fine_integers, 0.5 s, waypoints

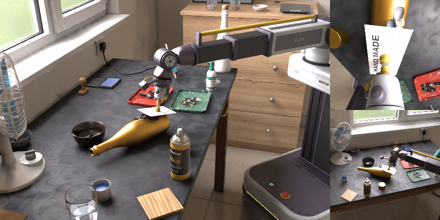R 842 -17 89, 24 6 -97, 55 -83 8, 0. Camera 1363 1081 716, -40 -80 -46, -89 46 -3
84225,-1670,8888,29704,9019,3870,0

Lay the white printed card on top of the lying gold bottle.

84293,-1667,8922,29705,9017,3867,4000
